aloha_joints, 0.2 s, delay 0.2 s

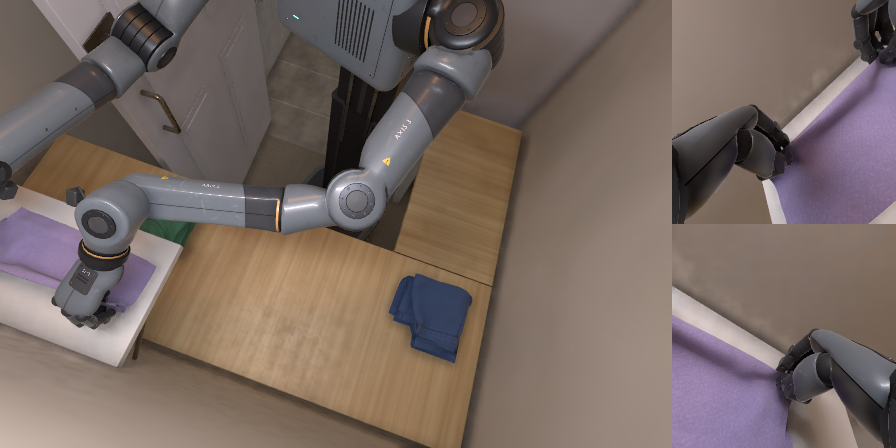R joints 52 19 -9 54 26 -57 0, 804 -240 1213, 14 3 -99, 97 18 15, 0, tips 17 45 121, 24 58 124, 6 58 124, -13 53 121. L joints 62 16 -60 67 20 -69 72, 730 -30 1213, 15 -2 -99, -98 -11 -14, 0, tips 18 -44 121, 25 -58 125, 6 -57 124, -13 -53 121. Torso joints 935. Base. Camera 574 307 1887, -31 -14 -94, -61 79 8
[1.090, 0.285, -1.053, 1.174, 0.345, -1.210, 1.261, 0.00, 0.018, -0.044, 0.121, 0.025, -0.058, 0.125, 0.006, -0.057, 0.124, -0.013, -0.053, 0.121, 0.903, 0.331, -0.157, 0.944, 0.458, -0.998, 0.003, 0.00, 0.017, 0.045, 0.121, 0.024, 0.058, 0.124, 0.006, 0.058, 0.124, -0.013, 0.053, 0.121, 0.935, 0.000, 0.000, 0.000]

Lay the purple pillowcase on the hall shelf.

[1.102, 0.267, -1.054, 1.117, 0.367, -1.184, 1.239, 0.00, 0.020, -0.060, 0.114, 0.024, -0.044, 0.119, 0.006, -0.051, 0.121, -0.013, -0.053, 0.121, 0.956, 0.323, -0.168, 0.838, 0.479, -0.962, -0.017, 0.00, 0.020, 0.060, 0.114, 0.024, 0.044, 0.118, 0.006, 0.053, 0.122, -0.013, 0.053, 0.121, 0.935, 0.000, 0.000, 0.000]
